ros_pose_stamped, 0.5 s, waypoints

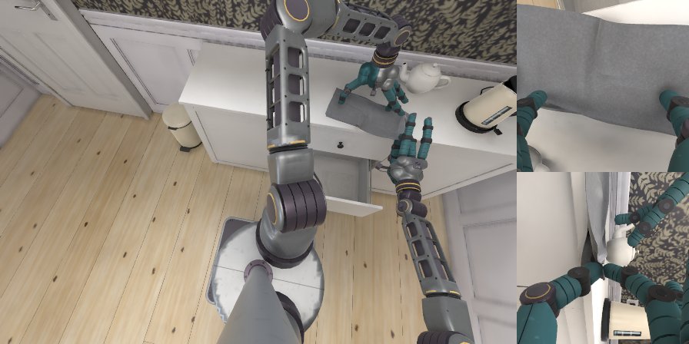R 514 680 888, 2 99 -13, 0 13 99, 0, tips 0 -16 230, 37 142 224, 0 11 232, -37 124 232. L 343 847 906, 17 -2 -99, -97 16 -17, 190, tips 0 111 232, 37 -159 211, 0 -108 235, -37 -164 207. Camera -37 61 1735, -7 36 -93, 98 19 0
right_pose: {position: {x: 0.5141, y: 0.6795, z: 0.8884}, orientation: {x: 0.005, y: 0.751, z: 0.661, w: 0.006}}
right_gripper: {position: 0.0000}
right_thumb: {thumb_x: 0.0000, thumb_y: -0.0161, thumb_z: 0.2299}
right_index: {index_x: 0.0368, index_y: 0.1420, index_z: 0.2243}
right_middle: {middle_x: 0.0000, middle_y: 0.0110, middle_z: 0.2316}
right_ring: {ring_x: -0.0368, ring_y: 0.1245, ring_z: 0.2324}
left_pose: {position: {x: 0.3435, y: 0.8468, z: 0.9061}, orientation: {x: -0.643, y: 0.761, z: -0.064, w: 0.057}}
left_gripper: {position: 0.1900}
left_thumb: {thumb_x: 0.0000, thumb_y: 0.1106, thumb_z: 0.2318}
left_index: {index_x: 0.0368, index_y: -0.1592, index_z: 0.2111}
left_middle: {middle_x: 0.0000, middle_y: -0.1077, middle_z: 0.2349}
left_ring: {ring_x: -0.0368, ring_y: -0.1644, ring_z: 0.2066}

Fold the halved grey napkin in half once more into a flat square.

right_pose: {position: {x: 0.5147, y: 0.6799, z: 0.8880}, orientation: {x: 0.005, y: 0.751, z: 0.660, w: 0.006}}
right_thumb: {thumb_x: 0.0000, thumb_y: -0.0090, thumb_z: 0.2271}
right_index: {index_x: 0.0369, index_y: 0.1423, index_z: 0.2239}
right_middle: {middle_x: 0.0000, middle_y: -0.0010, middle_z: 0.2265}
right_ring: {ring_x: -0.0369, ring_y: 0.1247, ring_z: 0.2320}
left_pose: {position: {x: 0.3364, y: 0.8501, z: 0.8999}, orientation: {x: -0.644, y: 0.757, z: -0.085, w: 0.069}}
left_gripper: {position: 0.1905}
left_thumb: {thumb_x: 0.0000, thumb_y: 0.1104, thumb_z: 0.2319}
left_index: {index_x: 0.0369, index_y: -0.1652, index_z: 0.2051}
left_middle: {middle_x: 0.0000, middle_y: -0.1076, middle_z: 0.2350}
left_ring: {ring_x: -0.0369, ring_y: -0.1638, ring_z: 0.2062}
